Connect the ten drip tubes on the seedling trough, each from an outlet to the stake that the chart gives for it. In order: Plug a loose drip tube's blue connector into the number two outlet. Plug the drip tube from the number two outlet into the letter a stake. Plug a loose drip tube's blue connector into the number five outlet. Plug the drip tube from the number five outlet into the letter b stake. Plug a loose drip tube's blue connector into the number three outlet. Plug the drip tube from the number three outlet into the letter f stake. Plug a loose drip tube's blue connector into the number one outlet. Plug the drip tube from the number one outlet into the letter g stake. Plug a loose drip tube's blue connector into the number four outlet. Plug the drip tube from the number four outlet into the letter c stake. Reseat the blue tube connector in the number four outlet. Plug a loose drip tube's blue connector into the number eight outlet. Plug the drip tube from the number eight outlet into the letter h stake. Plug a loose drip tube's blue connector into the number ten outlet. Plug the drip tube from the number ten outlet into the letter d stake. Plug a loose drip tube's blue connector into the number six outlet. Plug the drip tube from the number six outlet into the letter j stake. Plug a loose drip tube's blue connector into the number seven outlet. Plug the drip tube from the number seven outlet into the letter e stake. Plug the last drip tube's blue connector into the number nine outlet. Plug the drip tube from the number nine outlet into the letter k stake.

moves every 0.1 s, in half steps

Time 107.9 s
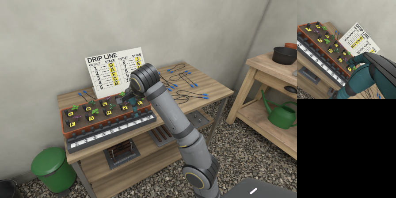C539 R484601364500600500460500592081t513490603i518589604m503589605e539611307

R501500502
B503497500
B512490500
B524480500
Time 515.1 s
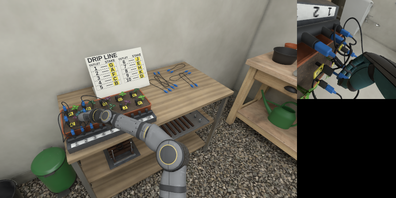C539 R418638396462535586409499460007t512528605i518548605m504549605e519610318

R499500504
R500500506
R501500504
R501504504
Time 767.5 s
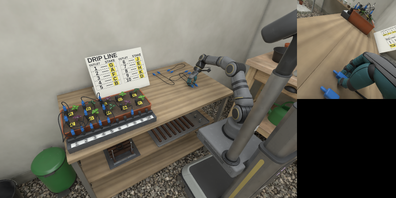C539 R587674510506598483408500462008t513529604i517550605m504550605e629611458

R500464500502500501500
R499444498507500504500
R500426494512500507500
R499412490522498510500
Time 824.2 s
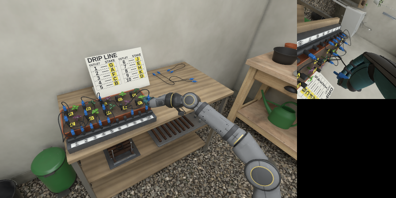C539 R500617396459534585410501456008t513528604i517549605m503549605e588619309

hold
hold
hold
hold
hold
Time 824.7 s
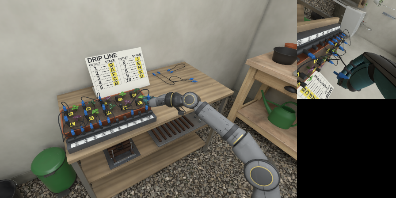C539 R500616396459534585410501456008t513528604i517549605m503549605e588619309

hold
R501500502
hold
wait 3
R502496499
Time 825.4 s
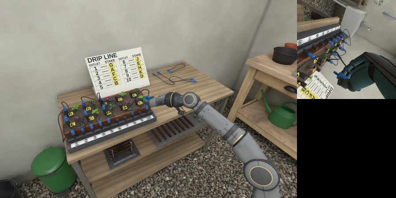C539 R500617397459534585410501456008t513528604i517549605m503549605e588619310

R502482499e500482500
R502464499e498466501
R500442500e494452502
R501434502e494446502
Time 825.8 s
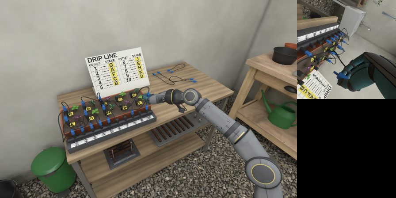C539 R500611396459534585410501456008t513528604i517549605m503549605e588616309

R501434502e494442502
R501438502t501515494m501494497e498442501
R500442500e500440500
R500452500e506440500
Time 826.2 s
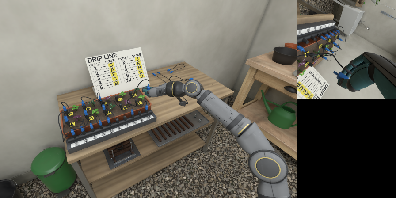C539 R500602397459534585410501456008t513528604i517549605m504549605e587607310

hold
hold
hold
hold
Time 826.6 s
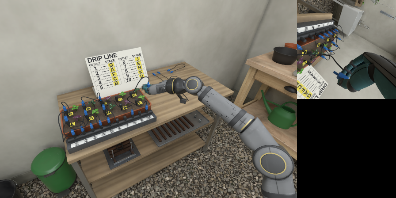C539 R500599397459534585410501456008t513528604i517549605m504549605e588602310

hold
hold
B504502500
B512507500
B524513500
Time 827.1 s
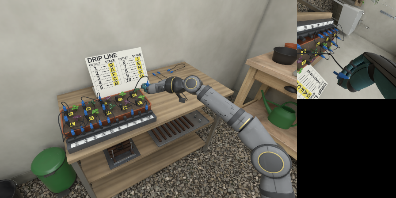C539 R499599397459534585410500456008t513528604i517549605m504549605e586602311

B536519501
B547524501
B554529501
B559532500
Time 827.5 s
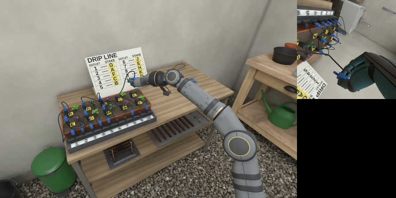C539 R481599412459534585410501456008t513528604i517549605m504549605e571602323

B561533501
B561532501
B557530501
B552528500
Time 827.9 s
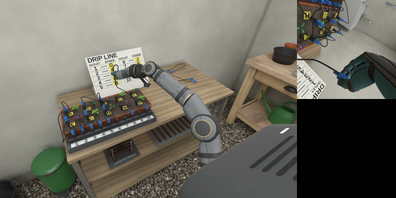C539 R459599428459534584410501456008t513528604i517549605m504549605e550602339

B544524500
B534518501
B522511501
hold
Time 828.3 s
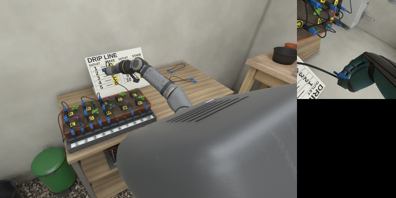C539 R448600437459534584410501456008t513528604i517549605m504549605e537602350

hold
hold
hold
hold
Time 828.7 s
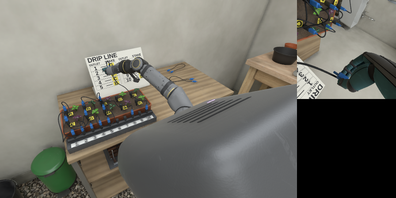C539 R448599436459534584410501456008t513528604i517549605m504549605e537602350

hold
hold
R507512496
R512526490
R519548488
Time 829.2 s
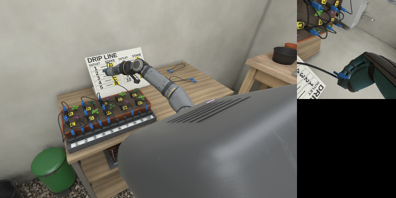C539 R449601436459534585410501456008t513528604i517549605m504549605e538602349

R522566489
R519586494498502501500t500515495
R515600502
R506602507
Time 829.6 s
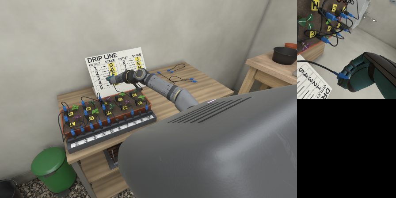C539 R452614435459534585410500457008t512528604i517549605m504549605e545601349

R501596510
R497580511
R496562509
R498538507
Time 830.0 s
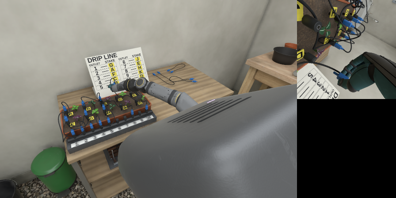C539 R451626436459535585410500457008t512528604i517549605m504549605e549606353

hold
R501508502
hold
hold
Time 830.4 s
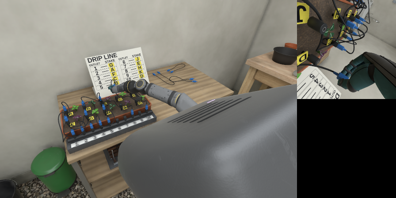C539 R451628437459535585410500457008t512528604i517549605m504549605e549607354

hold
R500504500
R502510501499500498500
R502520501
R504526501499500496500
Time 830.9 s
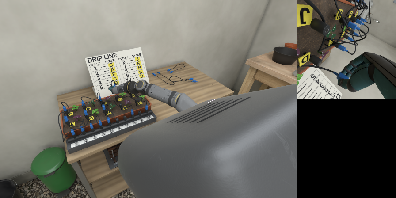C539 R451629437460535585410501457008t512528604i517549605m504549605e549607354

R504532501499500496500
R504534501499500496500
R504530501499500496500
R502526501
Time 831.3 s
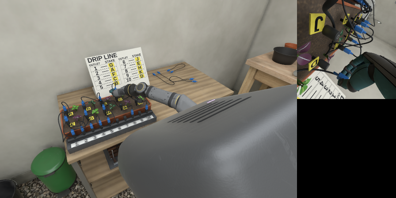C539 R452634437460536584410502457008t512528604i517549605m504549605e550608355

hold
R500508500498500499500
hold
hold
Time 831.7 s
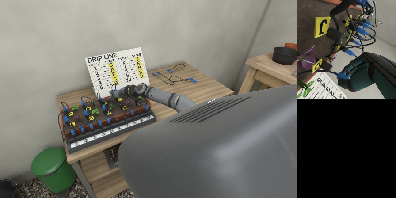C539 R452636437461537584410502457008t512528604i517549605m504549605e550609355

hold
hold
R502504499
R502508499
R501512498
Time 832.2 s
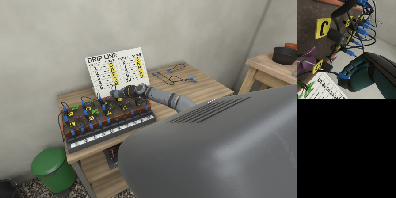C539 R452636437461538584410502457008t512528604i517549605m504549605e550609355

R501512498
Rt502516494i500491497
hold
hold
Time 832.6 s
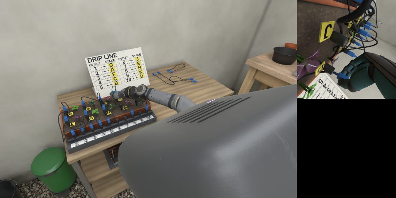C539 R452638436461537584410502457008t512528604i517549605m504549605e550609356

hold
R498500501
R496500501
hold
hold
